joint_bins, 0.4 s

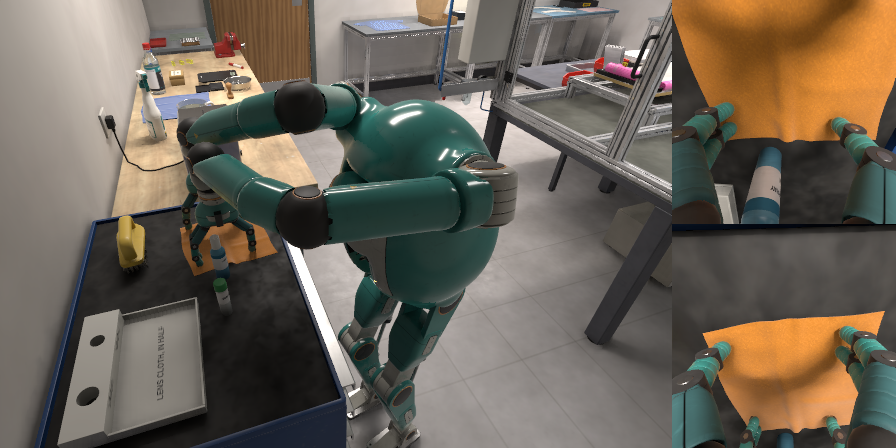R joints 139 -14 141 117 76 69 -53, 398 -267 19, -1 0 -100, -98 20 1, 115, tips 0 -67 145, 12 66 147, -12 64 146. L joints 106 15 -77 76 -84 87 -109, 418 -126 19, 1 0 -100, -98 20 -1, 103, tips 0 60 145, 12 -60 146, -12 -59 146. Torso joints 480. Base. Camera 564 608 619, -42 -69 -60, -85 52 -1

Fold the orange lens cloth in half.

130 126 128 131 126 130 128 173 128 136 128 128 116 128 128 115 128 128 131 129 135 128 128 132 150 128 121 128 128 140 128 128 140 128 128 128 128 128
